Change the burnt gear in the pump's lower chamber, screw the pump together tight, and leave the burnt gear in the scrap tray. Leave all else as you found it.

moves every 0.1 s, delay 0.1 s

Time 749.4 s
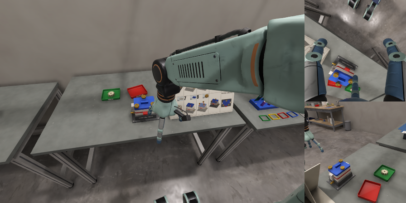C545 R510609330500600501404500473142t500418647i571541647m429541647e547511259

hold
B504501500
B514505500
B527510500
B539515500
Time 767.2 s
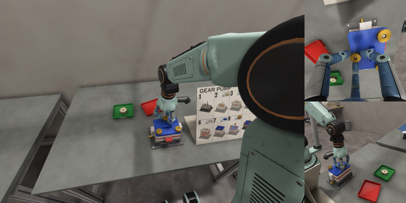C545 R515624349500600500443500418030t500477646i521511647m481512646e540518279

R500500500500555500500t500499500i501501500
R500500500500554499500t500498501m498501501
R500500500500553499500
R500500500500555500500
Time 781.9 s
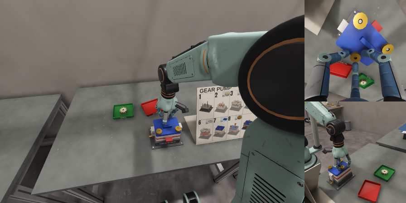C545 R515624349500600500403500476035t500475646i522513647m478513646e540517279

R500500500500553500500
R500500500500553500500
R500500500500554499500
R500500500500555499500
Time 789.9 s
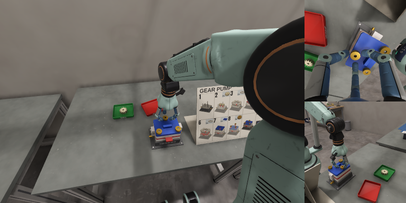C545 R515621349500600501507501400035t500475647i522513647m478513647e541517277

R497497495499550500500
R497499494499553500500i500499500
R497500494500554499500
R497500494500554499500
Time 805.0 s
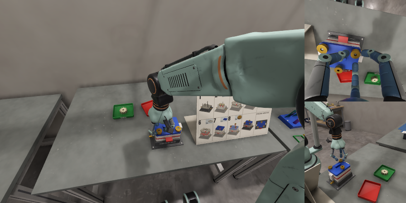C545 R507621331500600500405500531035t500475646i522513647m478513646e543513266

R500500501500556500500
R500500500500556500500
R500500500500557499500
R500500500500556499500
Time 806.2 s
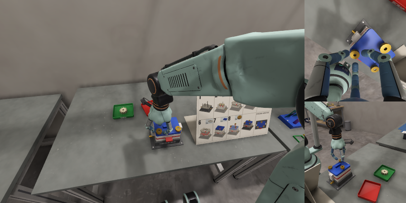C545 R507621331500600500597500524035t500475646i522513647m478513646e543513266

R500505500500555500500
R500508500500546500500
R500509500500535499500
R500506499500519499500
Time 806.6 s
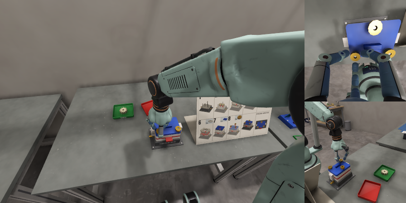C545 R507623331500600500587500451033t500475646i520511645m478513646e543513267

hold
hold
hold
Rt500504500i496497500m504498500
R500500501500499500500
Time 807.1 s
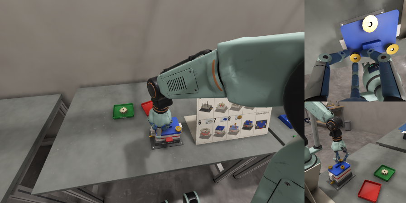C545 R507624331500600500581500441035t500475646i522513647m478513646e542513268

R500500500500498500500t500504500i495497500m504498500
R500500500500497500500t500504500i495498500m504498500
R500500500500496500500t500504500i495498500m504498500
R501500500500493500500t500499500i498499500m500499500
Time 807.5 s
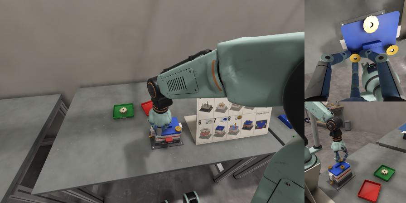C545 R507624331500600500583500444025t500480646i517510647m482511647e542514268

R501500500500484501500t500506497i492495495m508495496
R500500500500475501500t500513493i484490490m517491490
R500500500500461500500t500519491i478487486m524489486
R500500500500448500500i481486487
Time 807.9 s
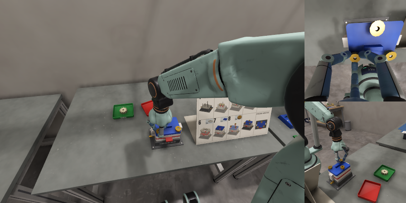C545 R507624331500600500593500464022t500480646i514510646m482508646e542513268

R500500500500443500500i483484488m524493487
R500499500500442501500
R500499500499443501500
R501499501500443500500i481484487
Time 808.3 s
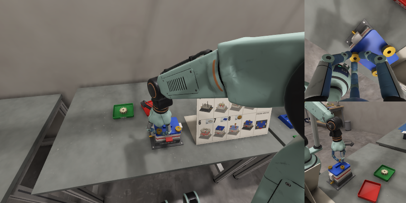C545 R507624331500600500589500545021t500482646i514510646m482507646e542513268

R501499501500442500500
R500499501500442500500
R500499501500442500500m523493488
R500499501500441500500
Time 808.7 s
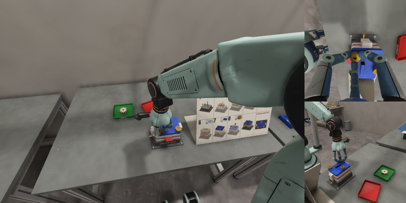C545 R507624331500600500523500597020t500481646i515509646m483507646e542513268

R500499501500442500500
R500499501500442500500
R500500501499443501500
R500499501499442500500
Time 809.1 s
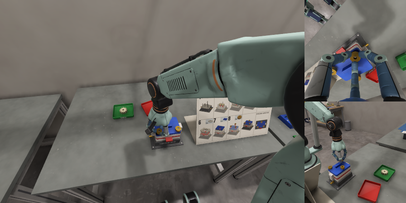C545 R507624331500600500439500579020t500481646i516509646m484508646e542513268

R500499501500442500500
R500500500500443501500
R500499500500442501500i479485486m520493489
R500499500500443500500
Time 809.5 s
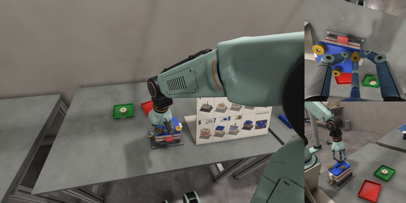C545 R507624331500600499400500503021t500481646i517508647m485509645e542514268

R500500500500442500500
R500500500500443500500i477487485m519490488
R500499500500442501500
R500499500500446501500i476489485m517487488
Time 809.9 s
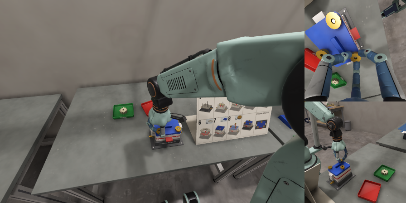C545 R507624331501600500433500425020t500482646i518506646m487512645e542514268

R501500500500467500500
R501499500501488500500
R500499500t500514493i480491488m516488490
Rt500511495i483493491m512490493
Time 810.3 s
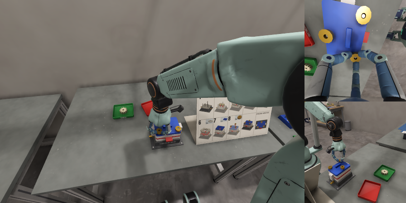C545 R507624331500600500480500402020t500482646i517507646m485511646e542513268

Rt500509495i486494493m510492494
R500500500500502500500t500503499i495498498m504497498
R500499500500504500500t500499500i501500500m499501500
R500497500500508500500t500497500i503501500m498501500
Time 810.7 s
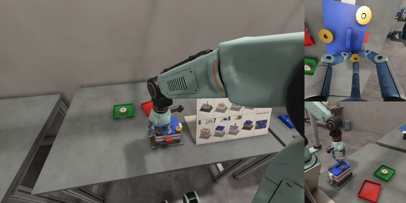C545 R507624331500600501479501402022t500482646i517507646m484511646e542513268

R500495501500515500500t500495500i504502500m496502500
R500493500500532500500t500496500
R500492500500548500500i503502500m498501500
R500495500500554500500t500499500i501503500m498500500
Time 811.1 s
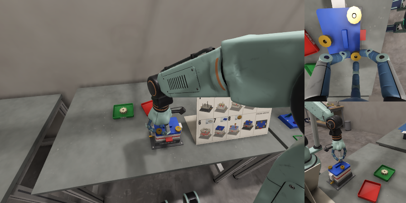C545 R507622331500600501452501412030t500477646i521509646m481513646e543513267

R500499500499556500500t500499500
R500500500499558500500i500502500m498499500
R500500500500558499500t500499500
R500500500500555499500i500501500
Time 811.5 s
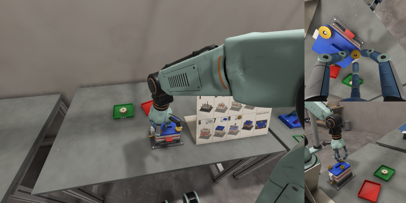C545 R507621331500600500402500478033t500476646i522512647m479513646e543513266

R500500500500557500500
R500500500500557500500
R500500500500556499500
R500500500500556499500
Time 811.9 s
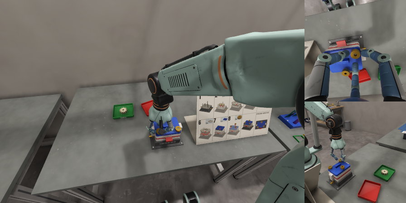C545 R507621331500600500420500560034t500475646i522513647m478513646e543513266

R500500500500557500500
R500500500501556500500
R500500500501556500500
R500500500500557500500
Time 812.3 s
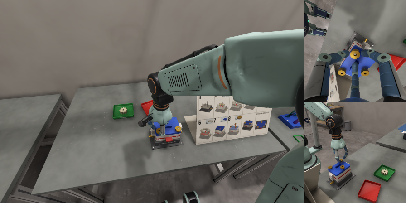C545 R507621331500600500493500600034t500475646i522513647m478513646e543513266

R500500500500556500500
R500500500500556500500
R500500500500557500500
R500500500500557499500
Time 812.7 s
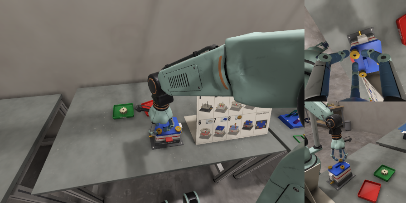C545 R507621331499600500571500570034t500475646i522513647m478513646e543513266

R500501500500557499500
R500503500500557500500
R500505500500555500500
R500507500500546499500
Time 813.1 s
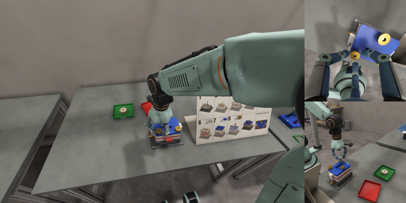C545 R507621331500600500600500491034t500475646i522513647m478513646e543513266

R500508500500535499500
R500505500500519500500
hold
hold
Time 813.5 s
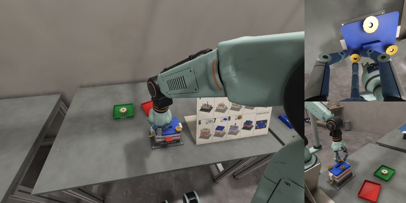C545 R507624331500600500581500442034t500475646i522512646m478513646e542514268

R500500499t500504500i496498500m503498500
R500500499500499500500
R500500500500498500500t500504500i496498500
R500500500500497500500t500504500i496498500m503498500
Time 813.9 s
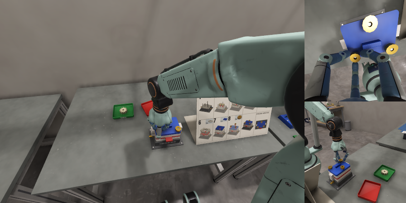C545 R507624331500600500581500442029t500478646i519511647m480511646e542513268

R500500500500496500500t500504500i496498500m503498500
R500500500500493500500t500504500i496497500m499500500
R500500500500485500500t500503499i495497498m505498498
R500500500500474500500t500510495i487492492m514493493
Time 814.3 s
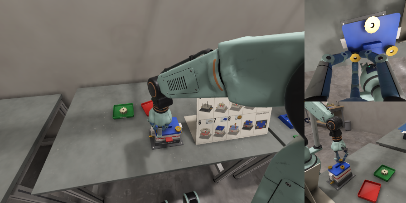C545 R507624331500600500585500448024t500481647i517510647m481510647e542513268

R500500500500460500500t500512494i485490490m517491491
R500500500500448501500m516492492
R500500500500444501500i488489492
R500499500500442500500t500513494i485488491m517491491
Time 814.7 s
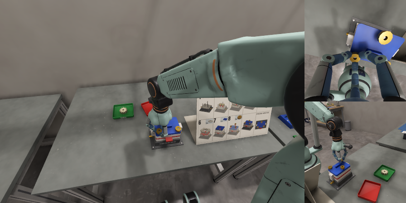C545 R507624331500600500600500503021t500482646i514510646m483509646e542513268

R500499500500443500500t500515492i483487489m519490489
R500500500500443501500t500517491i481486487m521489488
R501499500500442501500
R501499500500442500500
